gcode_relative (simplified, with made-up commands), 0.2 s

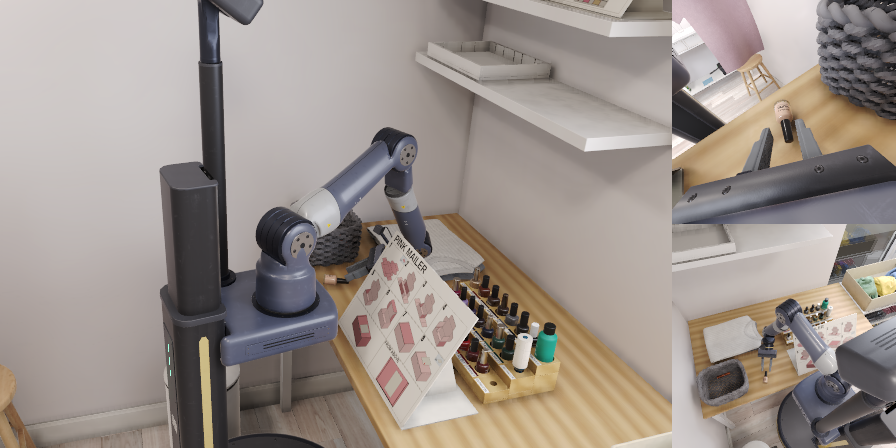R 360 222 45, -71 47 -53, 55 83 0, 34. Base. Camera -482 -1271 1034, 42 80 -44, 89 -45 4

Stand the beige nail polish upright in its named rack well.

G91 G1 X-1.8 Y1.8 Z-4.3 A0.0 B0.0 C0.0 S30.4
